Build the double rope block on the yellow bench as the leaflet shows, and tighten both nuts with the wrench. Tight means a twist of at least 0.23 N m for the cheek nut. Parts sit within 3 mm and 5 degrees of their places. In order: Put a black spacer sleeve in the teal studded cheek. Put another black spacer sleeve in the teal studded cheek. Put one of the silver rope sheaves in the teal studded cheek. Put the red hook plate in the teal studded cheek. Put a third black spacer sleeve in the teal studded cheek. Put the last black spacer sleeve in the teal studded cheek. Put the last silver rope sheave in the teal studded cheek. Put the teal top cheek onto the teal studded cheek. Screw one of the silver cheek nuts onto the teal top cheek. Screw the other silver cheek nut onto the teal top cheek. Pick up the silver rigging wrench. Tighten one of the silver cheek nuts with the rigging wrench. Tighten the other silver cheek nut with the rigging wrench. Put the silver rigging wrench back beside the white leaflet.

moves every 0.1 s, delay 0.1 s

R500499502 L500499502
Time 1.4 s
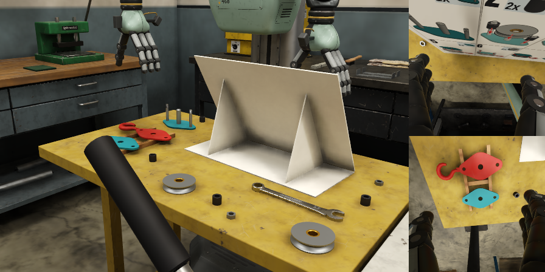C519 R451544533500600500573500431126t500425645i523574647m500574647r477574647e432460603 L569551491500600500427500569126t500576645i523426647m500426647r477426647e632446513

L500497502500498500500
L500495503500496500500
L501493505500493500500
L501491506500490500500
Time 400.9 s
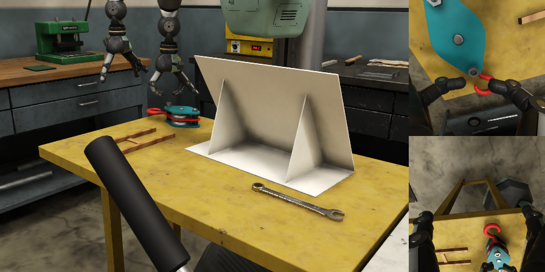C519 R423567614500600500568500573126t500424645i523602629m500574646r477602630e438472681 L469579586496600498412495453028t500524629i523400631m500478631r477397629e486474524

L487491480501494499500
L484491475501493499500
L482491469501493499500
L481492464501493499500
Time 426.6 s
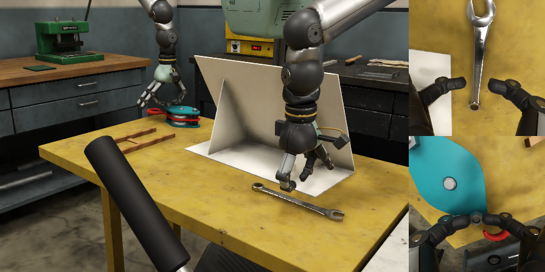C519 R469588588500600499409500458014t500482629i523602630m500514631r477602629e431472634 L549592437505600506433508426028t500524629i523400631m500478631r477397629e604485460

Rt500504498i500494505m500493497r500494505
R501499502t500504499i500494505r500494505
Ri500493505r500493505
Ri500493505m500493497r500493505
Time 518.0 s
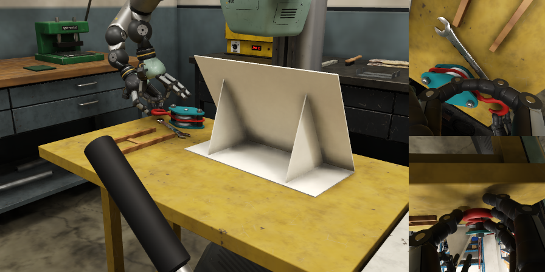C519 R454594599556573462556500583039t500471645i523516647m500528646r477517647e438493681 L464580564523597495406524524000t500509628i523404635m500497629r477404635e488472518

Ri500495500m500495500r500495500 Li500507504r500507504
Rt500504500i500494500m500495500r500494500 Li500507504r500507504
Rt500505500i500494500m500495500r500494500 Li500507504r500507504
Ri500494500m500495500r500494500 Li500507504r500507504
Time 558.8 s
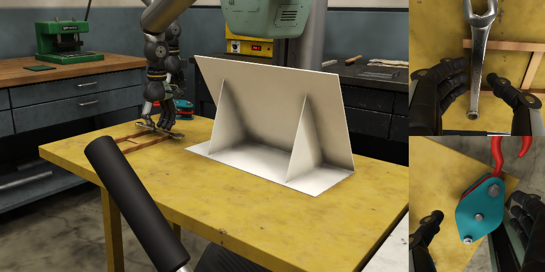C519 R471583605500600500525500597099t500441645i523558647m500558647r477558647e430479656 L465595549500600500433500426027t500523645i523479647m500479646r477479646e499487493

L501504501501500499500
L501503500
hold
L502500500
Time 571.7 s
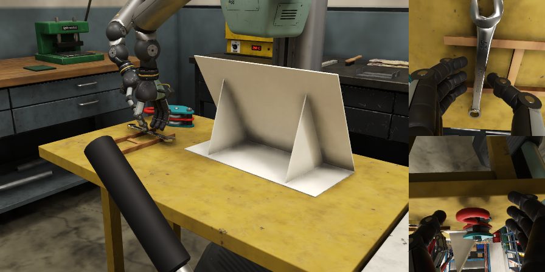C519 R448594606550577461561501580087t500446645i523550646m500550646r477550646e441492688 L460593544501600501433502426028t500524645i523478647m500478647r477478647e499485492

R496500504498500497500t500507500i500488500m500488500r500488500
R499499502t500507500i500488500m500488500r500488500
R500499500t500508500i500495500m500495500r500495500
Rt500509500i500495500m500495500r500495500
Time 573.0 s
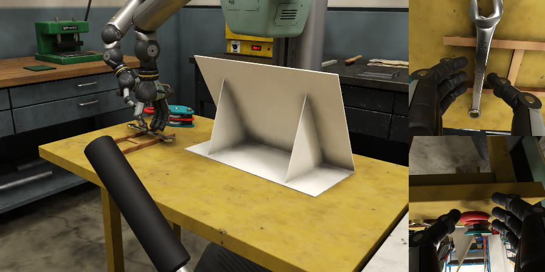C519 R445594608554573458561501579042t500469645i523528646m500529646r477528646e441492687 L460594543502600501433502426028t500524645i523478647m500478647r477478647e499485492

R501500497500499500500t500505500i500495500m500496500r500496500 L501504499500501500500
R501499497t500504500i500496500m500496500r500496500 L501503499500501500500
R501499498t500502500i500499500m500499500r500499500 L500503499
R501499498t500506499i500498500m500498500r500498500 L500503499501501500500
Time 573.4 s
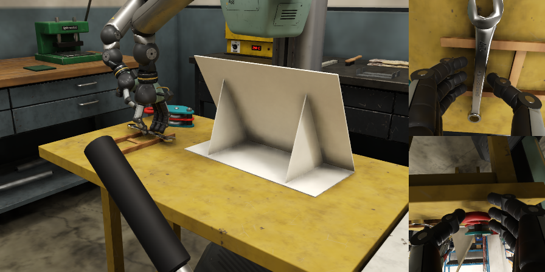C519 R445595607554573459560501580031t500475645i523523646m500524646r477524646e441493686 L459596543503600502432503427028t500524645i523478647m500478647r477478647e499486493

R501500498t500501500i500499500m500498500 L501503500
Rt500503499m500499500 L502503499
Rt500499500m500499500 L501502499
hold
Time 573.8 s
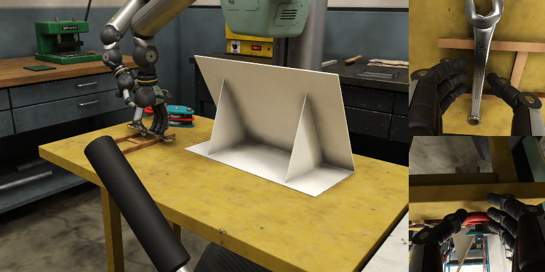C519 R445595606554573459560501580027t500478644i523522646m500523646r477523646e440493686 L459597543503600503431504427028t500524645i523478647m500478647r477478647e499487493

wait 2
Lt500496500i500504500m500504500r500505500
Lt500495500i500506500m500506500r500506500
Lt500495500r500506500
Lt500495500i500506500m500506500r500506500
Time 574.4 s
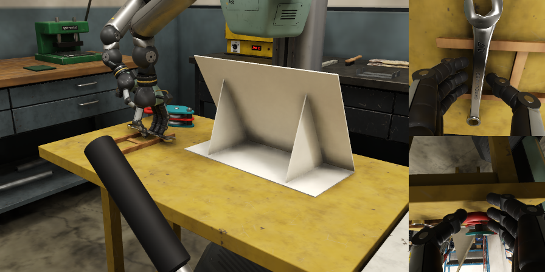C519 R445595606554573459560501580028t500477644i523522646m500522646r477522646e440493686 L459597543503600503431504427023t500521645i523481647m500480647r477481647e499487493

Lt500495500i500506500m500506500r500506500
Lt500495500i500506500m500506500r500506500
Lt500495500i500506500m500506500r500507500
Lt500499499i500502499m500501499r500502499
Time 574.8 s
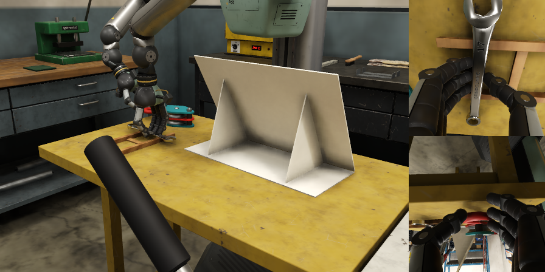C519 R445595606554573459560501580028t500477644i523522646m500522646r477522646e440493686 L459597543503600503431504427013t500517645i523487647m500486647r477487647e499487493

Lt500495498i500503498m500502498r500503498
Lt500492497i500504498m500503498r500504498
hold
Lm500504499r500504498
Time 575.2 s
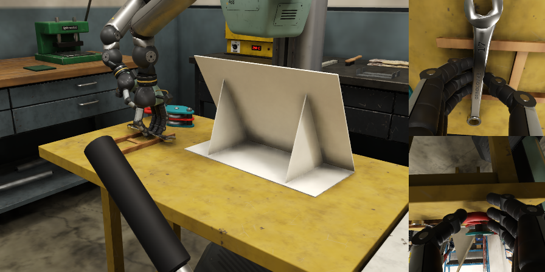C519 R445595606554573459560501580028t500477644i523522646m500522646r477522646e440493686 L459597543503600503431504427011t500517645i523488647m500487646r477489647e499487493

Li500504499
Lr500504498
Lr500504499
hold
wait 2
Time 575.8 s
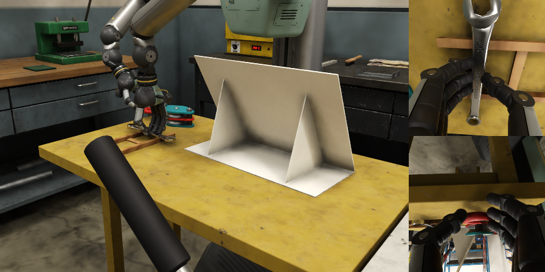C519 R445595606554573459560501580028t500477644i523522646m500522646r477522646e440493686 L459597543503600502431504427008t500514644i523489647m500489646r477490647e499487493

hold
hold
L502499500
L502498500
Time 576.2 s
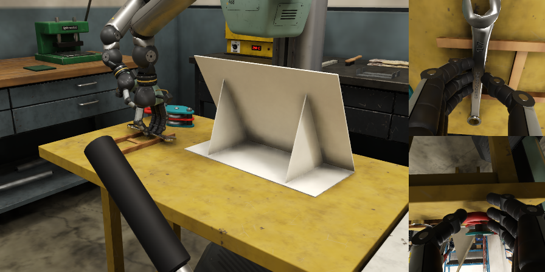C519 R445595606554573459560501580028t500477644i523522646m500522646r477522646e440493686 L459597543503600502431504427008t500514644i523489647m500489646r477490647e499487493

L501498500
L501499499
L501498499i500504498m500503499
L502497499
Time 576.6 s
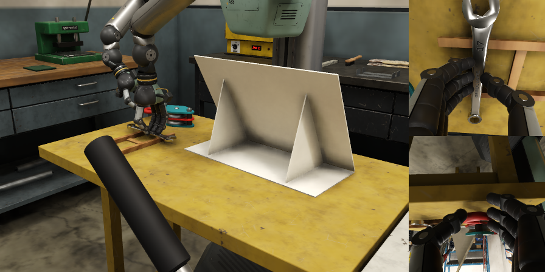C519 R445595606554573459560501580028t500477644i523522646m500522646r477522646e440493686 L459596543503600503431504427007t500514644i523489647m500489646r477490647e499487493

Lt500497499
Li500503499
L501500500t500499500m500501500
Lt500498500
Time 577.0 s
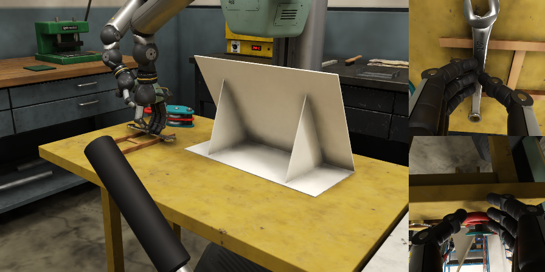C519 R445595606554573459560501580028t500477644i523522646m500522646r477522646e440493686 L459596543503600503431504427002t500511643i523491645m500491645r477493646e500486492

Lt500499500
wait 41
Lt500501500i500499500m500499500r500499500
Lt500506501i500494501m500494501r500494501
Lt500511501i500489501m500489501r500488501
Lt500511502i500489501m500489501r500487501
Lt500509501r500491500
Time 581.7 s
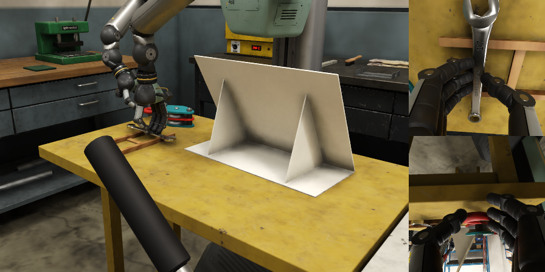C519 R445595606554573459560501580028t500477644i523522646m500522646r477522646e440493686 L459596543503600502432504427014t500516644i523485646m500485646r477486646e499486492

Li500496500
hold
Lt500501500
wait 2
L501501500
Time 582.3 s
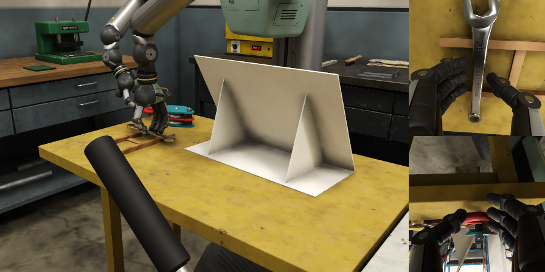C519 R445595606554573459560501580028t500477644i523522646m500522646r477522646e440493686 L459596543503600503431504427026t500523645i523479646m500479647r477479646e499487492

L501502500499499500500
L501503500
L501503499499499501500
L501501499
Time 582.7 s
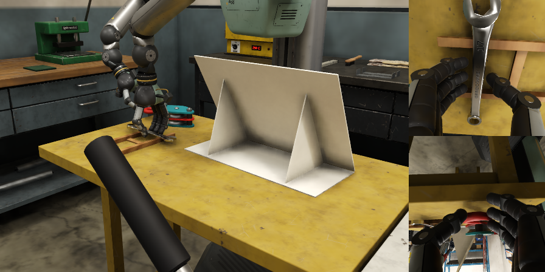C519 R445595606554573459560501580028t500477644i523522646m500522646r477522646e440493686 L459597543503600501432503427026t500523645i523479646m500479647r477479646e499487493

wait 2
Lt500496500i500503500m500504500r500503500
Lt500495500i500505500m500505500r500504500
Lt500495500m500505500r500504500
Lt500495500i500505500m500504500r500504500
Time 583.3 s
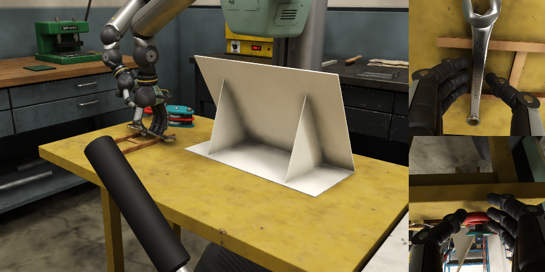C519 R445595606554573459560501580028t500477644i523522646m500522646r477522646e440493686 L459597543502600501432502426021t500521645i523481646m500482647r477481646e499487493

Lt500498500i500501500m500501500r500501500
Lt500494498i500502499m500503499r500502499
Lt500490496i500505498m500506498r500505498
Lt500489496m500506498
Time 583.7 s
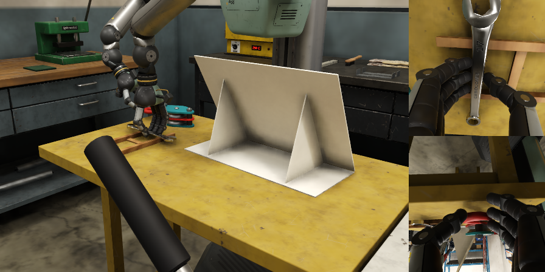C519 R445595606554573459560501580028t500477644i523522646m500522646r477522646e440493686 L459597543502600501433502426014t500517645i523485646m500485647r477484646e499487493

hold
Li500504499r500504499
Lt500495498m500505499
Lt500496499r500503500
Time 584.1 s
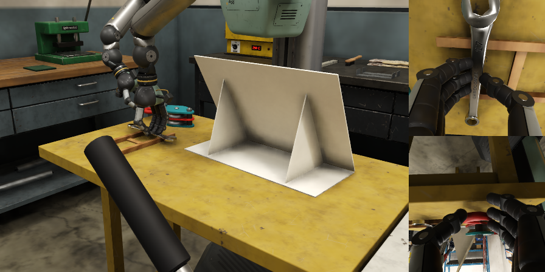C519 R445595606554573459560501580028t500477644i523522646m500522646r477522646e440493686 L459597543502600501432502426007t500512643i523487645m500487646r477487645e499487493

Lt500497499r500502500
Lt500498499i500502500m500503499r500501500
Lt500499500i500501500m500502499
Lt500501500i500500501m500501499r500499500
L501498500t500501501
Lt500502501m500501500r500499501
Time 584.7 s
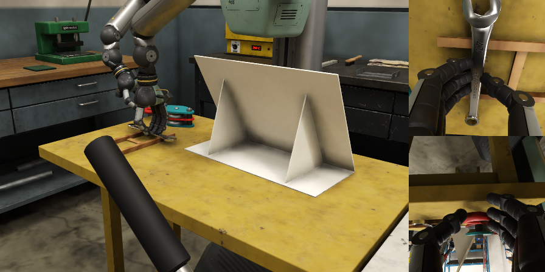C519 R445595606554573459560501580028t500477644i523522646m500522646r477522646e440493686 L459597543502600501433502426009t500514644i523487646m500487646r477486646e499487493

L501497500
Lt500499499i500500499m500500501
Lt500499500m500501500
Lm500499500
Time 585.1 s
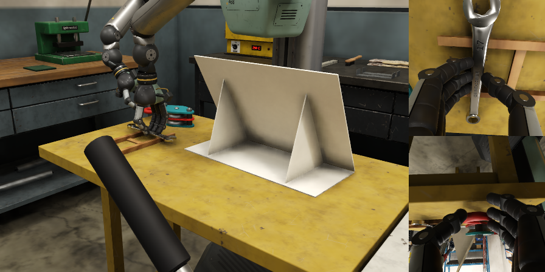C519 R445595606554573459560501580028t500477644i523522646m500522646r477522646e440493686 L459596543502600501433502426010t500515644i523486646m500487647r477485647e499487493

hold
hold
hold
Lt500501500
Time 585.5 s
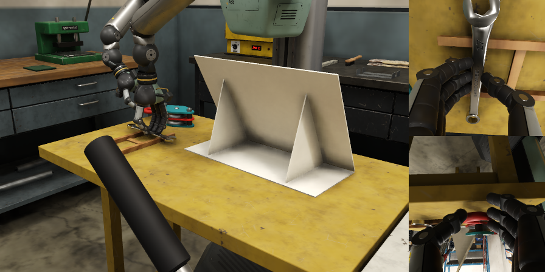C519 R445595606554573459560501580028t500477644i523522646m500522646r477522646e440493686 L459596543502600501433502426011t500515645i523486646m500486647r477485647e499487493

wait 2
Lt500499500
Lt500497499i500502500m500502499r500502499
Lt500496499
hold
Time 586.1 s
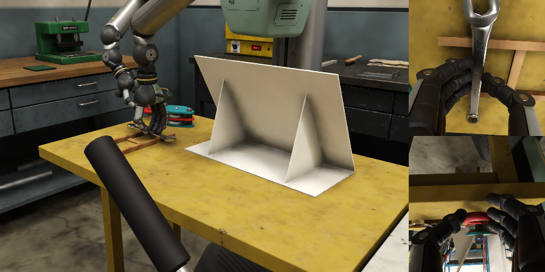C519 R445595606554573459560501580028t500477644i523522646m500522646r477522646e440493686 L459596543502600501432502426010t500514644i523486646m500486646r477486646e499487493

Lm500503500
Lt500499500m500502500
Lt500501500i500501500m500501500r500501500
Li500499500m500499500r500499500
Lt500501500m500498500
Lt500501500i500498500r500498500
Lt500502500i500498500m500498500r500498500
Lt500505500i500496500m500496500r500496500
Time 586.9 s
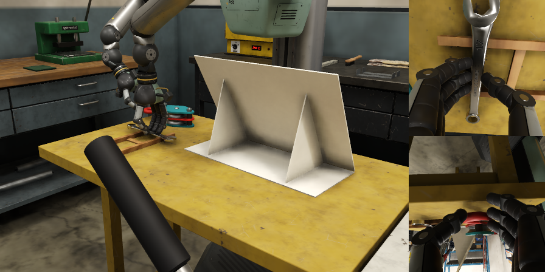C519 R445595606554573459560501580028t500477644i523522646m500522646r477522646e440493686 L459596543502600501433502426012t500515644i523485646m500485646r477485646e499487493

Lt500505500
Lt500505500i500497500r500497500
Li500498500m500498500
Lr500499500
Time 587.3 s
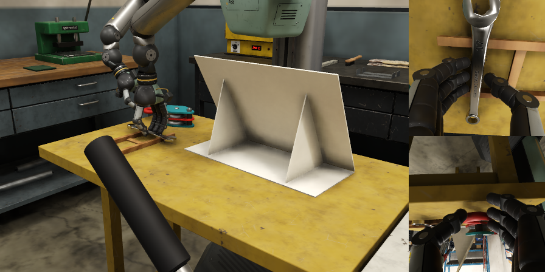C519 R445595606554573459560501580028t500477644i523522646m500522646r477522646e440493686 L459597543502600501432502426021t500520644i523481646m500481646r477481646e499487493

Lm500499500
hold
hold
L503501499r500499500
L504502499
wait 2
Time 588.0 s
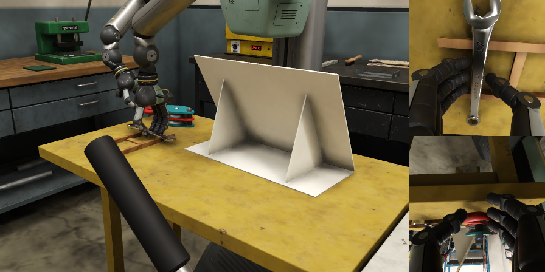C519 R445595606554573459560501580028t500477644i523522646m500522646r477522646e440493686 L459597543502600501433502426023t500521644i523481646m500480646r477480646e499487493

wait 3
Lt500497500i500503500m500504500r500503500
Li500504500m500505500r500504500
hold
Lt500497500i500504500m500505500r500504500
Lt500501500i500504500m500505500r500504500
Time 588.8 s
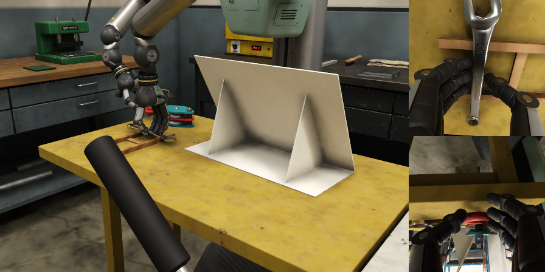C519 R445595606554573459560501580028t500477644i523522646m500522646r477522646e440493686 L460597543502600501433502426017t500519644i523484646m500484647r477483646e499487493

Li500504500m500505500r500504500
Li500504500m500500499r500504500
Li500504500r500504500
Lt500501500i500499500m500498500r500504500
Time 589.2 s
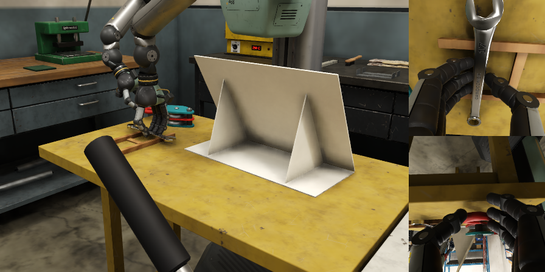C519 R445595606554573459560501580028t500477644i523522646m500522646r477522646e440493686 L460597543502600501432502426015t500520645i523487647m500487646r477487646e499487493

Lt500499500i500501500m500501500r500500499
Lt500497499m500502500r500500499
hold
hold
Lr500501500
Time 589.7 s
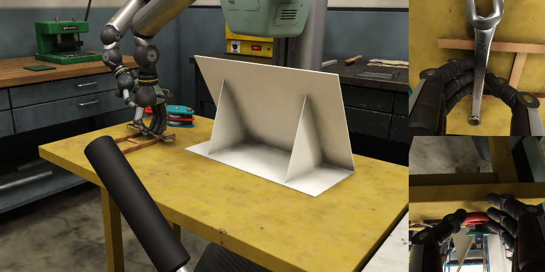C519 R445595606554573459560501580028t500477644i523522646m500522646r477522646e440493686 L459597543502600501433502426014t500519644i523488647m500488646r477488646e499487493

Li500501499
hold
Lt500500501i500503500r500501501
Lt500502501i500504500m500504500r500504500
Lr500504500
Li500505500r500505500
Li500499500m500504500r500505500
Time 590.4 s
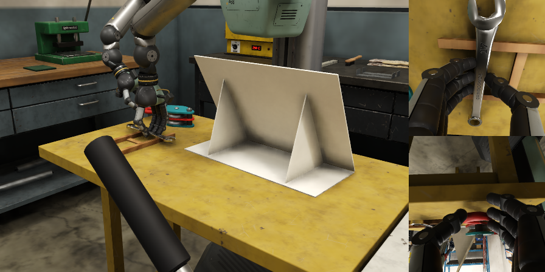C519 R445595606554573459560501580028t500477644i523522646m500522646r477522646e440493686 L460597543502600501432502426012t500520645i523491647m500490646r477490646e499487493

Lt500498500i500500499m500499500r500500499
L501499499t500496499i500500499m500500499r500500499
L501498499i500501500
L501497500t500496499i500502500m500501500
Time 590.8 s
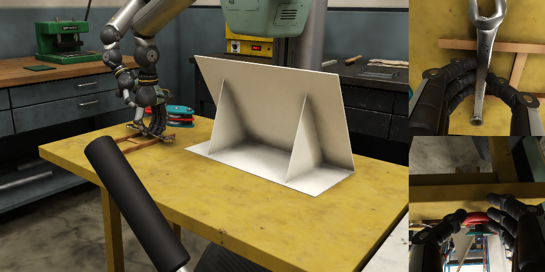C519 R445595606554573459560501580028t500477644i523522646m500522646r477522646e440493686 L460597543502600501432502426012t500521645i523491646m500491646r477491646e499487493

L502497500r500502500
hold
L501499500
Lm500501500
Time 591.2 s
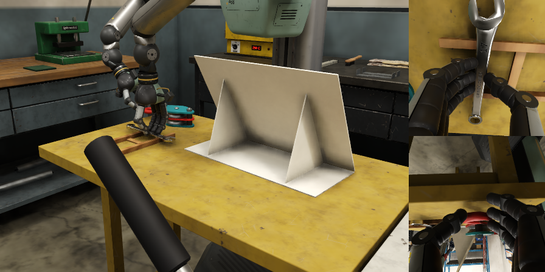C519 R445595606554573459560501580028t500477644i523522646m500522646r477522646e440493686 L460596543502600501432502426009t500519644i523492646m500491646r477492647e499487493

L501499500i500501500
Lm500501500
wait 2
Lt500501500i500495500m500496500r500496500
Lt500504500i500489500m500489500r500489500
Lt500505500i500486500m500487500r500487500
Lr500489500
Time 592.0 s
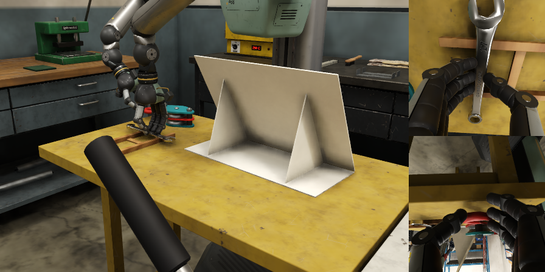C519 R445595606554573459560501580028t500477644i523522646m500522646r477522646e440493686 L459596543502600501433502426012t500519644i523489646m500489646r477489646e499487493

hold
hold
hold
hold
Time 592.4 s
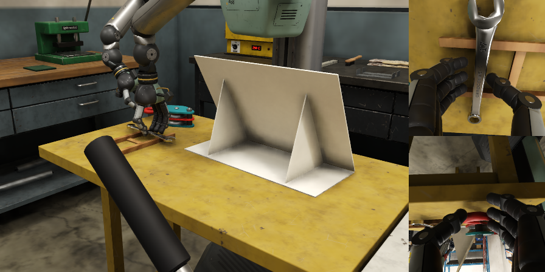C519 R445595606554573459560501580028t500477644i523522646m500522646r477522646e440493686 L459596543502600501432502426026t500523644i523478646m500479646r477478646e499487493

hold
L501500499
L501502499500501501500
L500502499t500501501
L500502499
L501501499
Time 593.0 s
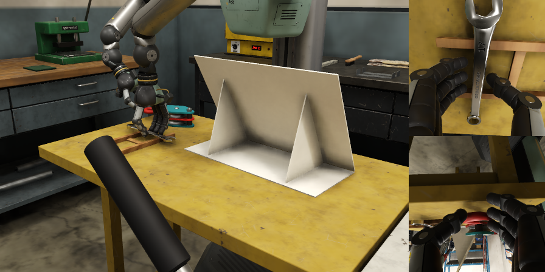C519 R445595606554573459560501580028t500477644i523522646m500522646r477522646e440493686 L459597543501600501432502427027t500523645i523478646m500479646r477478646e499487493

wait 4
Lt500497500i500502500m500502500r500502500
Lt500494500i500504500m500505500r500505500
Li500504500
Lt500494500i500504500m500505500r500505500
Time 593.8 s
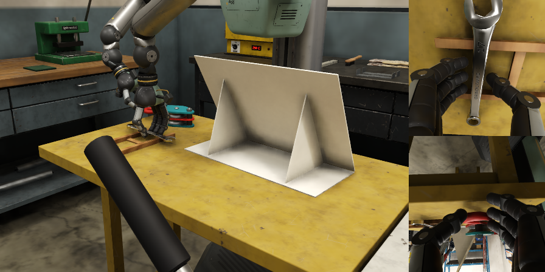C519 R445595606554573459560501580028t500477644i523522646m500522646r477522646e440493686 L459597543501600501432502427024t500522645i523480646m500480646r477480646e499487493

Lt500494500i500504500m500505500r500505500
Lt500500499i500504500m500505500r500505500
Lt500501500i500504500m500505500r500505500
Li500505500m500505500r500505500
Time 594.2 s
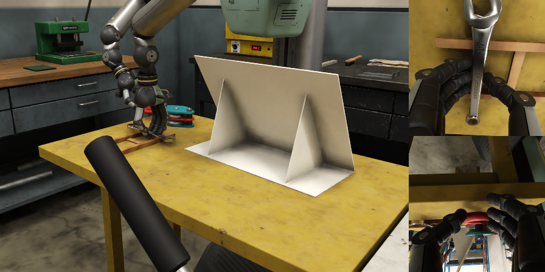C519 R445595606554573459560501580028t500477644i523522646m500522646r477522646e440493686 L459597543501600501432502427013t500516645i523484646m500486647r477485647e499487493

Li500505500m500505500r500505500
Li500505500m500500499r500505500
Lt500494498i500501499m500502499r500501499
Lt500487495i500503498m500504498r500503498
